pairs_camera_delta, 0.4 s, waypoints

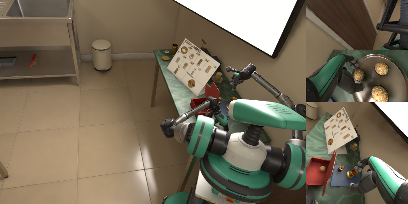R 514 -102 1447, -9 72 69, 22 -66 72, 45, tips 15 17 125, 24 77 125, 7 77 126, -10 40 66, -21 39 59. L 435 189 1516, -10 72 69, -83 -44 34, 53, tips 15 -13 124, 24 -81 125, 6 -81 125, -10 -40 66, -22 -39 59. Base. Camera 1920, 10 -72 -68

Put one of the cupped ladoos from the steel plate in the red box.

R: position x=+0 y=+0 z=+0 grip=-1 thumb thumb_x=+0 thumb_y=+0 thumb_z=+0 index index_x=+0 index_y=-1 index_z=+0 ring ring_x=+0 ring_y=+0 ring_z=+0 little little_x=+0 little_y=+0 little_z=+0 | L: position x=+0 y=+0 z=+0 rotation rx=-0.2 ry=-0.3 rz=-0.1 grip=-16 thumb thumb_x=+0 thumb_y=-8 thumb_z=+0 index index_x=+0 index_y=+9 index_z=+0 middle middle_x=+0 middle_y=+9 middle_z=+0 ring ring_x=-1 ring_y=+0 ring_z=+0 little little_x=+0 little_y=+0 little_z=+0 | base forward=+1 left=+0 turn_left=+0.0
